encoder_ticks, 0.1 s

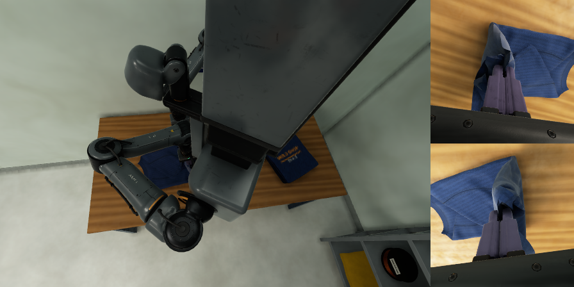R joints 95 49 -114 134 -72 -11 44, 319 -216 293, 0 0 -100, -79 -61 0, 5. L joints 90 -12 -108 119 -74 -8 168, 196 -65 281, 0 1 -100, 79 62 0, 3. Torso joints 615. Base. Camera -8 260 1271, 11 -43 -89, -91 -40 8
3133,2608,745,3571,1224,1918,2553,5,3072,1914,820,3406,1202,1954,3961,3,615,0,0,2048

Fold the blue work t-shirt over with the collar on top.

3126,2584,753,3541,1228,1925,2550,6,3073,1943,811,3418,1208,1947,3942,0,615,0,0,2048
